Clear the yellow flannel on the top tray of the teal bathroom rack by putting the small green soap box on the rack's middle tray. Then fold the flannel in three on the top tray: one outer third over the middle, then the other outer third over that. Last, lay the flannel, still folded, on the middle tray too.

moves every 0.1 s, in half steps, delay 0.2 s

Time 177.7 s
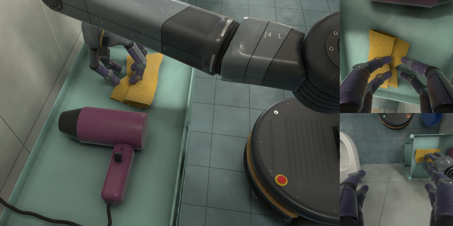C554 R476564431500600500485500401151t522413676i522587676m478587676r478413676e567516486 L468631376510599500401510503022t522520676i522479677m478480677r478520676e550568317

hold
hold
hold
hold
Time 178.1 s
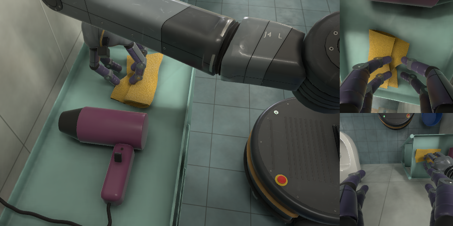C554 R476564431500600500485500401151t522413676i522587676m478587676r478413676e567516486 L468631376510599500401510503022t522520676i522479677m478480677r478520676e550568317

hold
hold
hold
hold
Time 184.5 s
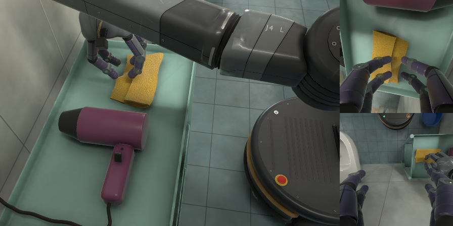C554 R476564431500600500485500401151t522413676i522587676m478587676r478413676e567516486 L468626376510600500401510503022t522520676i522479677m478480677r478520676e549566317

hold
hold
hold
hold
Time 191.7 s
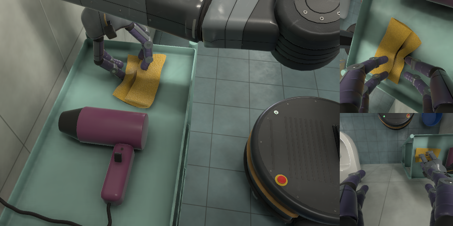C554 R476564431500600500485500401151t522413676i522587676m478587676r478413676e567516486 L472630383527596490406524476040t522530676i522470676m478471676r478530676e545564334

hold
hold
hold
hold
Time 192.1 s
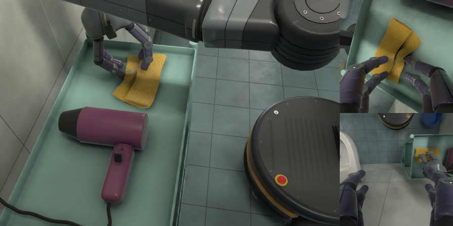C554 R476564431500600500485500401151t522413676i522587676m478587676r478413676e567516486 L472630383527596490406524476040t522530676i522470676m478471676r478530676e545564334

hold
hold
hold
hold
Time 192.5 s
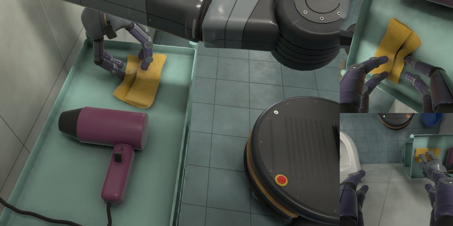C554 R476564431500600500485500401151t522413676i522587676m478587676r478413676e567516486 L472630383527596490406524476040t522530676i522470676m478471676r478530676e545564334

hold
hold
hold
hold
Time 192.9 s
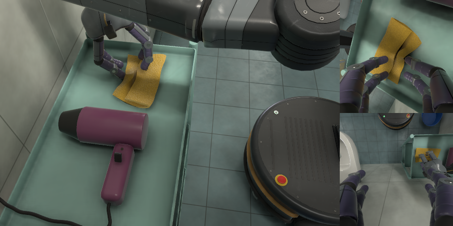C554 R476564431500600500485500401151t522413676i522587676m478587676r478413676e567516486 L472630383527596490406524476040t522530676i522470676m478471676r478530676e545564334

L494494498504506504500t500494500i500506500m500506500r500493500
L488490494506512508500i500510500m500510500r500490500
L490488490508516510500t500494499i500510500m500506500r500495499
L496490492508518510500t500494500i500505500m500505500r500494500
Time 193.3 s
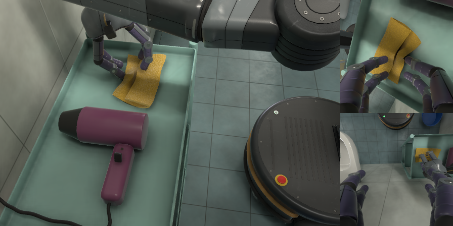C554 R475564431500600500485500401151t522413676i522587676m478587676r478413676e567516486 L471630383525596491405523478038t522529676i522471676m478471676r478529676e545564333

L500492492506518508500t500497499i500502499m500502499r500496499
L502494492506518506500t500492497i500509496m500511496r500488496
L504494492508518506500t500498499i500503499m500503499r500497499
L506494490508518506500t500493498i500509497m500509497r500492497
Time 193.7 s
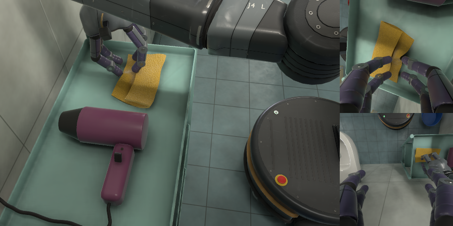C554 R476564431500600500485500401151t522413676i522587676m478587676r478413676e567516486 L470628381518598493402517492022t522521676i522480676m478479676r478520676e546564327

L506494490506520506500t500502502i500497502m500497502r500502502
L508496492506520506500t500497499i500504499m500504499r500495499
L506496492506516506500t500504502i500494503m500495503r500506503
L504496492504512504500m500496502
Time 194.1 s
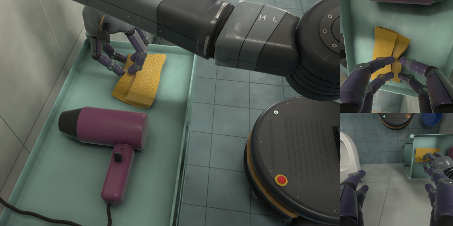C554 R476564431500600500485500401151t522413676i522587676m478587676r478413676e567516486 L470627379512599496401512507009t522516674i522487673m478486673r478513673e548565320

L502498496502508502500r500506502
L502500500
hold
hold
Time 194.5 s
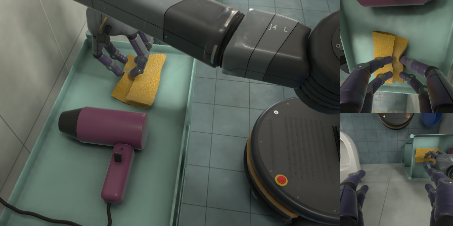C554 R476564431500600500485500401151t522413676i522587676m478587676r478413676e567516486 L471626378509600498402509517018t522519676i522482676m478482676r478518676e550566315

hold
hold
hold
hold
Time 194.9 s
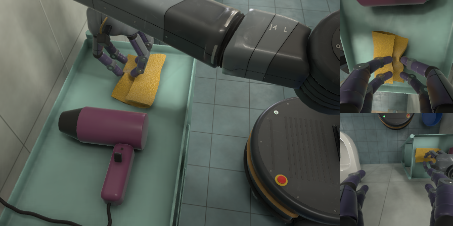C554 R476564431500600500485500401151t522413676i522587676m478587676r478413676e567516486 L471626378509600498402509517019t522519676i522481676m478481676r478519676e550566315

hold
hold
hold
hold
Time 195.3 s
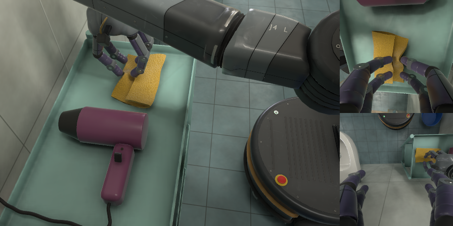C554 R476564431500600500485500401151t522413676i522587676m478587676r478413676e567516486 L471626378509600498402509517019t522519676i522481676m478481676r478519676e550566315

hold
hold
hold
hold
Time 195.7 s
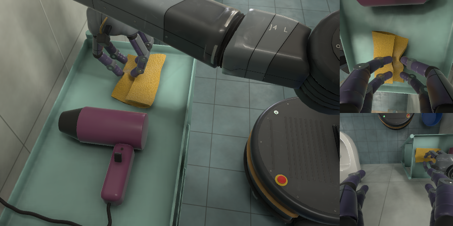C554 R476564431500600500485500401151t522413676i522587676m478587676r478413676e567516486 L471626378509600498402509517019t522519676i522481676m478481676r478519676e550566315

hold
hold
hold
hold
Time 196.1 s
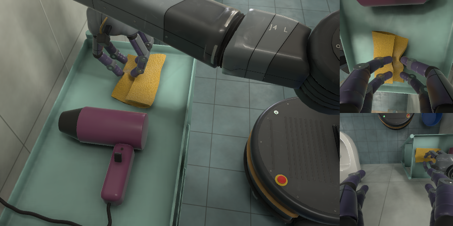C554 R476564431500600500485500401151t522413676i522587676m478587676r478413676e567516486 L471626378509600498402509517019t522519676i522481676m478481676r478519676e550566315

hold
hold
hold
hold
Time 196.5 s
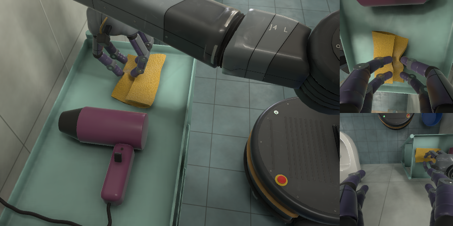C554 R476564431500600500485500401151t522413676i522587676m478587676r478413676e567516486 L471626378509600498402509517019t522519676i522481676m478481676r478519676e550566315

hold
hold
hold
hold
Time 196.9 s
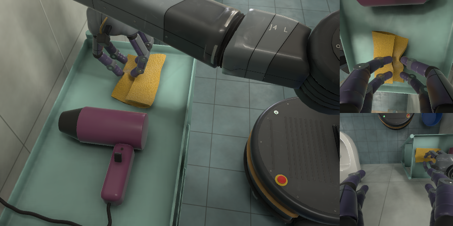C554 R476564431500600500485500401151t522413676i522587676m478587676r478413676e567516486 L471626378509600498402509517019t522519676i522481676m478481676r478519676e550566315

hold
hold
hold
hold
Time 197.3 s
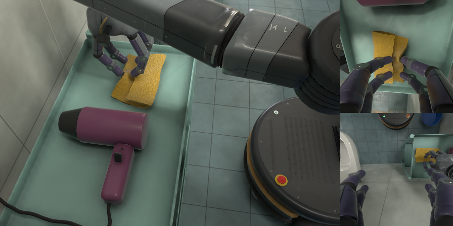C554 R476564431500600500485500401151t522413676i522587676m478587676r478413676e567516486 L471626378509600498402509517019t522519676i522481676m478481676r478519676e550566315

hold
hold
hold
hold
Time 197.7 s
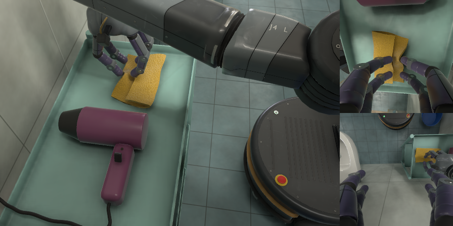C554 R476564431500600500485500401151t522413676i522587676m478587676r478413676e567516486 L471626378509600498402509517019t522519676i522481676m478481676r478519676e550566315

hold
hold
hold
hold
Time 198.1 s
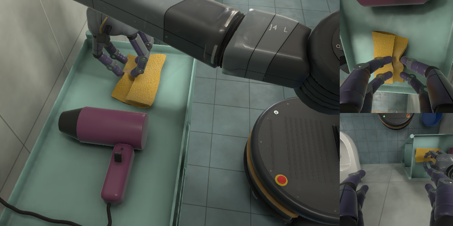C554 R476564431500600500485500401151t522413676i522587676m478587676r478413676e567516486 L471626378509600498402509517019t522519676i522481676m478481676r478519676e550566315

hold
hold
hold
hold
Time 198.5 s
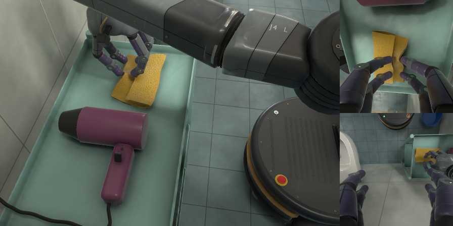C554 R476564431500600500485500401151t522413676i522587676m478587676r478413676e567516486 L471626378509600498402509517019t522519676i522481676m478481676r478519676e550566315

hold
hold
hold
hold
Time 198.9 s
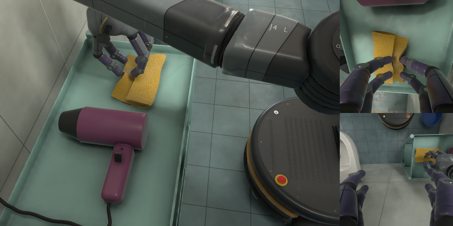C554 R476564431500600500485500401151t522413676i522587676m478587676r478413676e567516486 L471626378509600498402509517019t522519676i522481676m478481676r478519676e550566315

hold
hold
hold
hold
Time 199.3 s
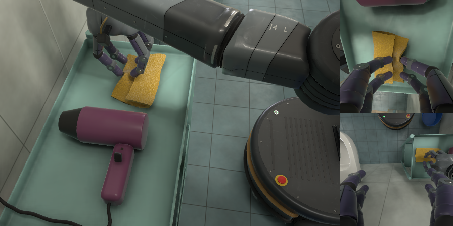C554 R476564431500600500485500401151t522413676i522587676m478587676r478413676e567516486 L471626378509600498402509517019t522519676i522481676m478481676r478519676e550566315

hold
hold
hold
hold
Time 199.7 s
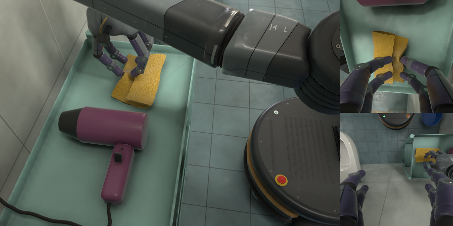C554 R476564431500600500485500401151t522413676i522587676m478587676r478413676e567516486 L471626378509600498402509517019t522519676i522481676m478481676r478519676e550566315

hold
hold
hold
hold
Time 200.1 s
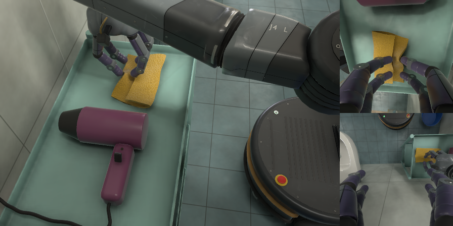C554 R476564431500600500485500401151t522413676i522587676m478587676r478413676e567516486 L471626378509600498402509517019t522519676i522481676m478481676r478519676e550566315

hold
hold
hold
hold
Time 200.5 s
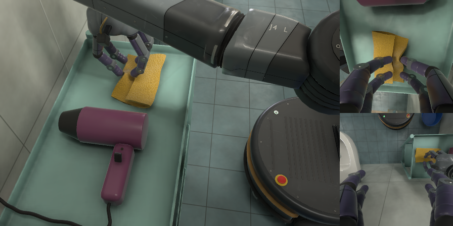C554 R476564431500600500485500401151t522413676i522587676m478587676r478413676e567516486 L471626378509600498402509517019t522519676i522481676m478481676r478519676e550566315

hold
hold
hold
hold
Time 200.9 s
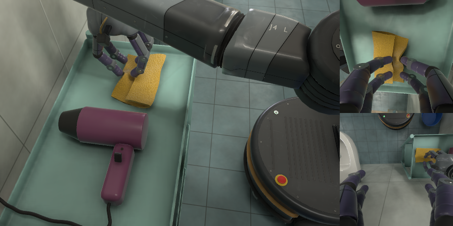C554 R476564431500600500485500401151t522413676i522587676m478587676r478413676e567516486 L471626378509600498402509517019t522519676i522481676m478481676r478519676e550566315

hold
hold
hold
hold
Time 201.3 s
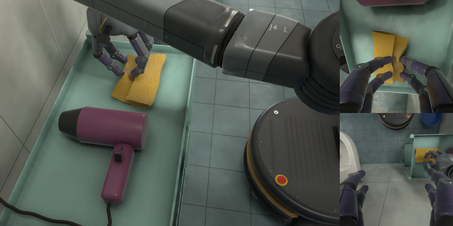C554 R476564431500600500485500401151t522413676i522587676m478587676r478413676e567516486 L471626378509600498402509517019t522519676i522481676m478481676r478519676e550566315

hold
hold
hold
hold
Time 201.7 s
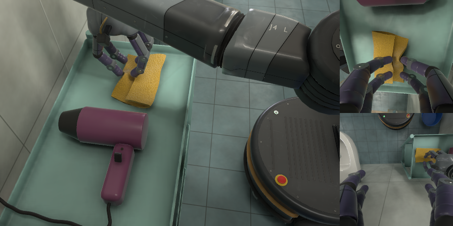C554 R476564431500600500485500401151t522413676i522587676m478587676r478413676e567516486 L471626378509600498402509517019t522519676i522481676m478481676r478519676e550566315

hold
hold
hold
hold
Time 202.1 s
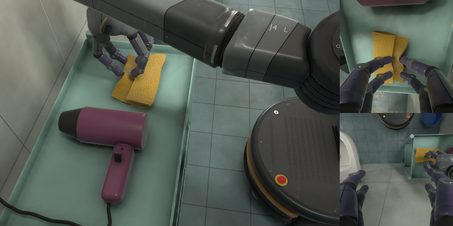C554 R476564431500600500485500401151t522413676i522587676m478587676r478413676e567516486 L471626378509600498402509517019t522519676i522481676m478481676r478519676e550566315

hold
hold
hold
R514494518 L500500502494492500500t500501500i500498500m500498500r500502500
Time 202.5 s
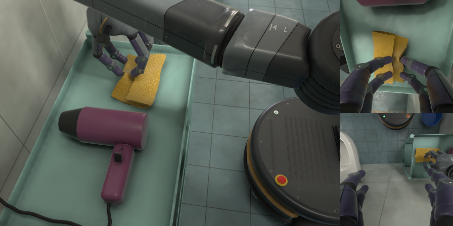C554 R476564431500600500485500401151t522413676i522587676m478587676r478413676e567516486 L471626378509600498402509517019t522519676i522481676m478481676r478519676e550566315

R529488533 L500502504488486498500t500503500i500497500m500497500r500503500
R539484545 L500502508486484498500i500497500m500497500
R541486549 L500502510484482498500t500503500i500497500m500496500r500503500
R541486547e529492555 L500502506484482498500
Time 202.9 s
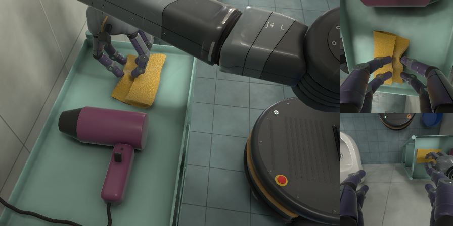C554 R478563434500600500485500401151t522413676i522587676m478587676r478413676e569515492 L471627378509599494401510512021t522520676i522480676m478480676r478520676e549565317

R539486543e531490549 L500502506486482496500t500503500i500497500m500497500r500503500
R533486539 L500504504484482496500
R527490531 L500504506484484496500t500503500i500496500m500497500r500504500
R514494518 L500502508484488496500
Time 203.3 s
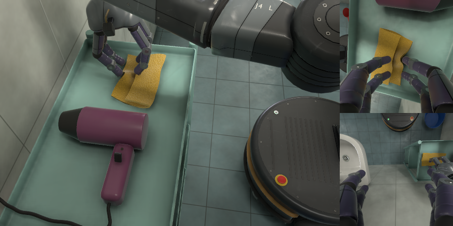C554 R487560445499600500485500401151t522413676i522587676m478587676r478413676e576514505 L471627379513598485401513497027t522524676i522477676m478476676r478523676e547564324

L500504506482492496500t500503500i500497500m500497500r500503500
L500506504482494494500
L500506504482494494500t500503500i500497500m500497500r500503500
R502500502 L500504504482494494500
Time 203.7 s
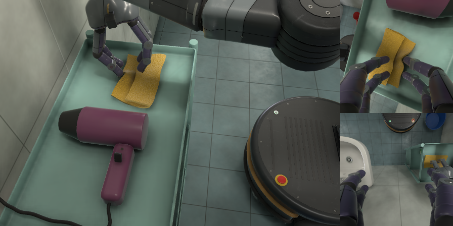C554 R491558449500600500485500401151t522413676i522587676m478587676r478413676e579514509 L471628380518595474402514485034t522527676i522473676m478473676r478527676e544562333

L502502506480494494500t500503500i500497500m500497500r500503500
L502504506480494494500
L500506506484496494500
L502502500490504498500
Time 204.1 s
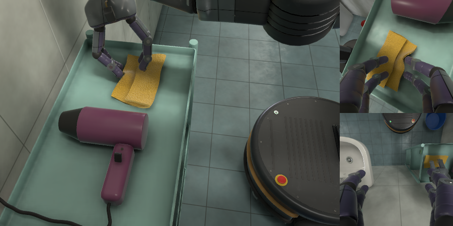C554 R491558449500600500485500401151t522413676i522587676m478587676r478413676e579514509 L472629381524589462404516478040t522530676i522470676m478471676r478530676e543560345

L506500498498514500500
L508500494500518502500
L506500494502518500500
L506498496502518500500
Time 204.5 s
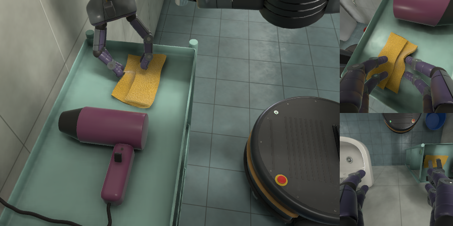C554 R491559449500600500485500401151t522413676i522587676m478587676r478413676e579514509 L472629381525586455404517480043t522531676i522469676m478469676r478531676e543559351

L506498498502516500500
L504498498500510500500
hold
L500500500
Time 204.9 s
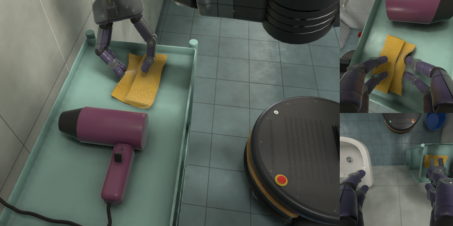C554 R491558449500600500485500401151t522413676i522587676m478587676r478413676e579514509 L473629380518586453402516493043t522531676i522469676m478469676r478531676e543560343

hold
hold
L502498498506504500500
L504496496512510500500
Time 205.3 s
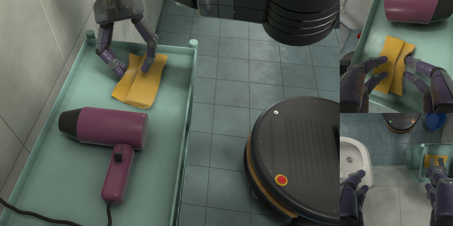C554 R491558449500600500485500401151t522413676i522587676m478587676r478413676e579514509 L474629380517586452402517494043t522531676i522469676m478469676r478531676e543560343

L504496494514512498500
L504496494514510498500
L504496494516508498500
L504496496518508498500
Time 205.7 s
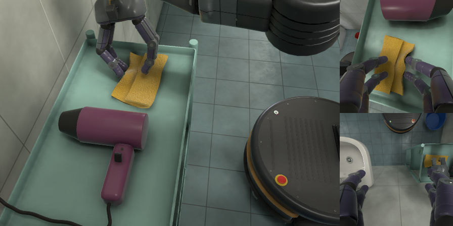C554 R491558449500600500485500401151t522413676i522587676m478587676r478413676e579514509 L474629379515589457402517502043t522531676i522469676m478469676r478531676e543561337

L502494494520508498500
L502494494522506498500
L504494494522504496500
L502494494522504496500
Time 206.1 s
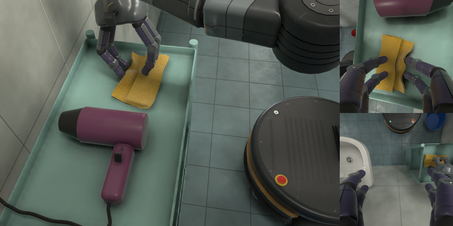C554 R491558449500600500485500401151t522413676i522587676m478587676r478413676e579514509 L475628379514594468402518510043t522531676i522469676m478469676r478531676e545562329

L502494494522504496500
L502496492520504496500
L502496494520504496500
L502496494520504496500
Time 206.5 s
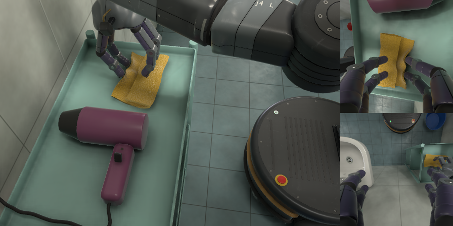C554 R491558449500600500485500401151t522413676i522587676m478587676r478413676e579514509 L475627378516597483403519517043t522531676i522469676m478469676r478531676e547563322

hold
L500500498504502498500
hold
L500500500500500500500
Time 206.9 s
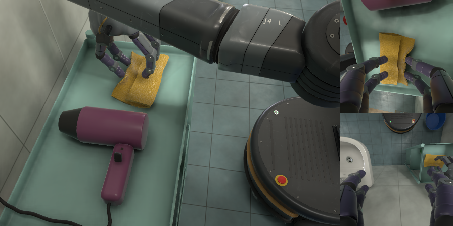C554 R491558449500600500485500401151t522413676i522587676m478587676r478413676e579514509 L475626377518598495404519522043t522531676i522469676m478469676r478531676e549565317

hold
Lt500499500i500501500m500501500r500499500
Lt500495499i500507498m500507498r500493498
L498500502t500490497i500514496m500514496r500486496
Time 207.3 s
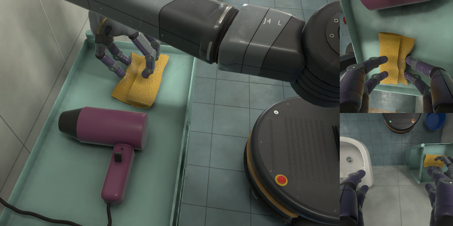C554 R491558449500600500485500401151t522413676i522587676m478587676r478413676e579514509 L475626377519598495404519522043t522531676i522469676m478469676r478531676e549565317

Lt500483495i500524492m500524492r500476492
L498500502t500479492i500529488m500529488r500471488
L498500500t500482494i500524490m500524490r500476490
L496500500t500489497i500513496m500514496r500486496
